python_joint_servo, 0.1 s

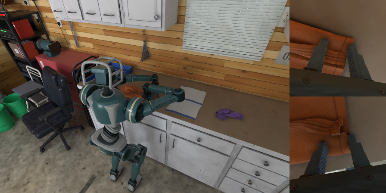R joints 101 45 -104 129 82 -80 89, 371 -143 18, 18 0 -98, -6 -100 -1, 36. L joints 91 -18 -93 48 88 -85 -116, 501 -152 18, 10 -2 -100, -3 -100 2, 35. Torso joints 357. Base. Camera -599 -661 984, 67 39 -63, 47 -88 -5
right.servo_j([1.760, 0.779, -1.814, 2.252, 1.429, -1.388, 1.547])
right.gripper.move(0.036)
left.servo_j([1.583, -0.306, -1.627, 0.840, 1.539, -1.479, -2.017])
left.gripper.move(0.035)
torso.move(0.357)
base.move(0.000, 0.000, 0.000)

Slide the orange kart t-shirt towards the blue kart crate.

right.servo_j([1.755, 0.779, -1.819, 2.249, 1.423, -1.384, 1.546])
right.gripper.move(0.031)
left.servo_j([1.578, -0.311, -1.629, 0.829, 1.538, -1.477, -2.023])
left.gripper.move(0.032)
